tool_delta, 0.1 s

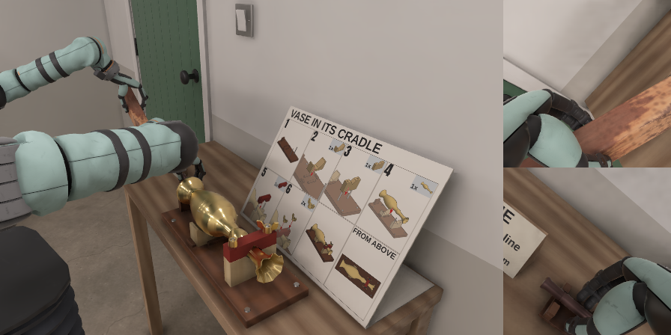R -182 499 944, -8 99 13, 86 0 51, 22, tips 13 22 105, 17 57 106, 4 56 106. L -365 329 1109, 0 100 0, -83 0 -55, 31, tips 13 -17 105, 18 -61 105, 4 -62 105. Base. Camera 522, 0 44 90, 100 0 0

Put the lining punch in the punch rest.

R501500497500500500499t500500500i500500500m500500500 L500500499500500500485t503470490i499519495m500510497 B500500500
